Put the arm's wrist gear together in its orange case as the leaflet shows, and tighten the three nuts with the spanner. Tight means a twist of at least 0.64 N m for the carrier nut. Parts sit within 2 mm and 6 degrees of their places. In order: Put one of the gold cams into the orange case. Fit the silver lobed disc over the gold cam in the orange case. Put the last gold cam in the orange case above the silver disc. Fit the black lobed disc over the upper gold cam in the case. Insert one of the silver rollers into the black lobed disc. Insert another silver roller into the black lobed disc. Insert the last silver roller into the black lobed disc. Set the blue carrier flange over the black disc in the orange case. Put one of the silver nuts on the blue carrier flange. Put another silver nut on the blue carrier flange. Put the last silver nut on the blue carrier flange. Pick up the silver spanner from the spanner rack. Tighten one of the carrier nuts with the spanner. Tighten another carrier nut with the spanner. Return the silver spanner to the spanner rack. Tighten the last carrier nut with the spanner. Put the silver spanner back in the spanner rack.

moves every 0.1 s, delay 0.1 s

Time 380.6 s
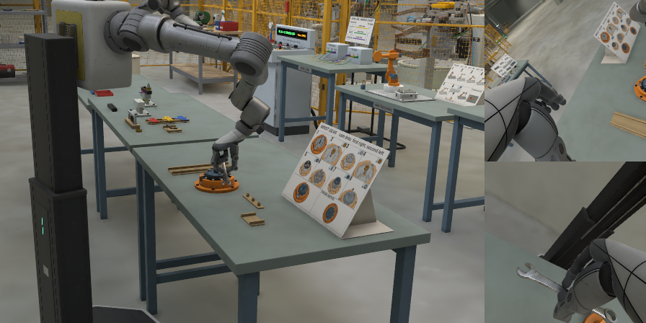C517 R493659746500600501402500479000t518540623i519562624m507549567r489546561e508552690 L451573895500600500402500522104t509510633i525388635m506387635r489387631e349559921

R524503458499494500500t500506498
R524504459500493500500t499506498
R524505459500493499500t499505498
R524507460499493499500t499505498
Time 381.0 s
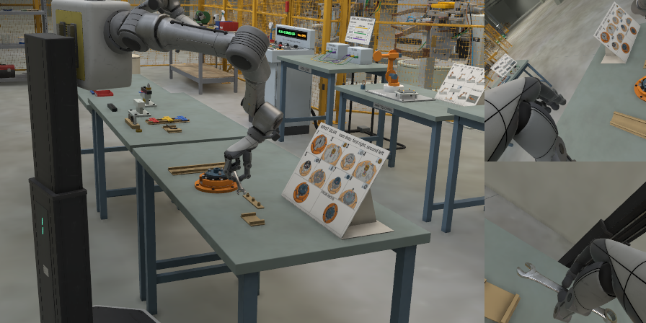C517 R504661728500600501405500470000t518540623i519562624m507549567r489546561e505548684 L451573895500600500402500522104t509510633i525388635m506387635r489387631e349559921

R523509460499493499500t499506498
R522513463499494499500t499506498
R519516467499495500500t499506498e501507503
R512517479t499506498
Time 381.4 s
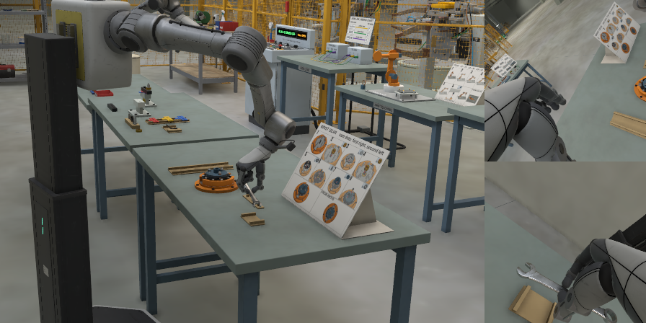C517 R515668710499600500408499461000t518540623i519562624m507549567r489546561e504549682 L451572894500600501402500522104t509510633i525388635m506387635r489387631e349558921

R506518491t499506498
R501527497t499506498
R499534499t499506498
R498531501500499499500t499506498
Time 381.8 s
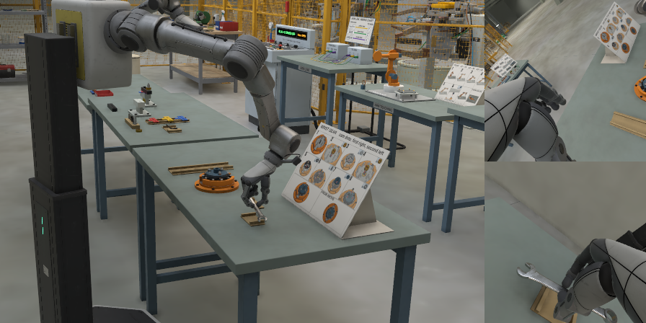C517 R516679709499600500408499461000t518540623i519562624m507549567r489546561e505558685 L451573895500600501402500522104t509510633i525388635m506387635r489387631e349558921

R498522500t499506498
R499511500t499506498
Rt499506498
Rt499507498
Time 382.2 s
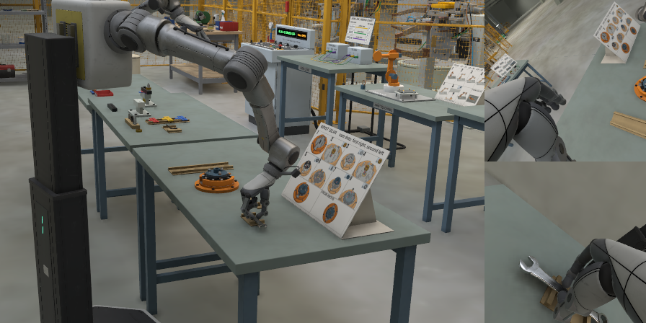C517 R516685709500600500408500460000t518539623i519562623m507549567r489546561e505563687 L451573895500600501402500522104t509510633i525388635m506387635r489387631e349558921

Rt499507498
Rt500505498i501496498
Rt500502499i500498499
Rt500499500i500501500
hold
Rt500499500i500501500
